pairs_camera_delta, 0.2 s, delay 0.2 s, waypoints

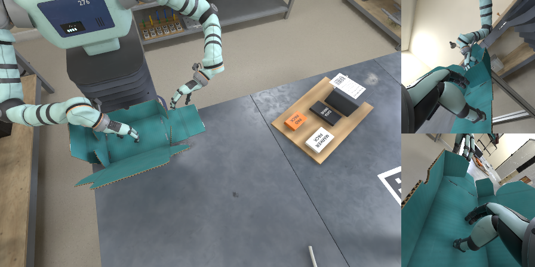R -279 16 802, 2 48 88, 99 14 -10, 47, tips 13 10 105, 18 69 106, 3 69 105. L -83 -118 835, -34 71 62, 66 -30 70, 66, tips 13 0 104, 17 -78 105, 3 -78 105. Base. Camera 1483, -2 -47 -88

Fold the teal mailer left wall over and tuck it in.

R: position x=-1 y=+5 z=+8 rotation rx=+0.1 ry=-0.3 rz=+0.3 grip=+1 thumb thumb_x=+1 thumb_y=+1 thumb_z=+0 index index_x=-1 index_y=+1 index_z=-1 middle middle_x=-1 middle_y=+4 middle_z=+1 | L: position x=+35 y=-26 z=+18 rotation rx=-6.0 ry=-8.3 rz=-3.0 grip=+1 thumb thumb_x=+0 thumb_y=-1 thumb_z=+0 index index_x=+0 index_y=-1 index_z=+0 middle middle_x=+0 middle_y=+1 middle_z=+0 | base forward=+0 left=+0 turn_left=+0.0
